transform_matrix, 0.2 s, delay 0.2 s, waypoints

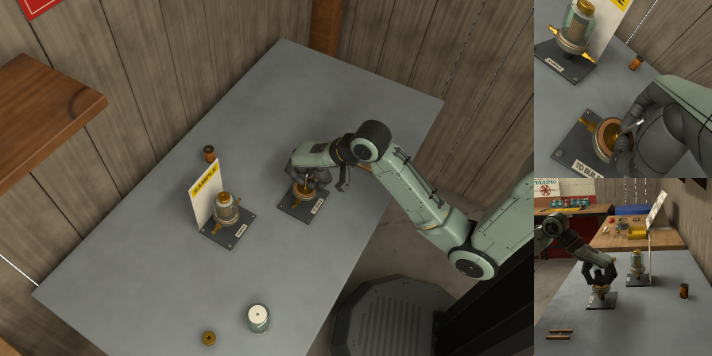R 484 -113 66, 0 0 -100, 97 -26 0, 0, tips 23 42 128, 25 66 130, 8 52 82, -13 50 72. Camera 414 503 974, 16 -55 -82, -96 -27 0
matrix: 0.258 0.966 0.004 0.484 0.966 -0.258 0.003 -0.113 0.004 0.003 -1.000 0.066; gripper: 0.000; thumb: 0.023 0.042 0.128; index: 0.025 0.066 0.130; middle: 0.008 0.052 0.082; ring: -0.013 0.050 0.072

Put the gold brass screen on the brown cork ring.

matrix: 0.258 0.966 0.004 0.484 0.966 -0.258 0.003 -0.113 0.004 0.003 -1.000 0.064; gripper: 0.002; thumb: 0.023 0.039 0.128; index: 0.025 0.067 0.131; middle: 0.008 0.052 0.081; ring: -0.013 0.050 0.073
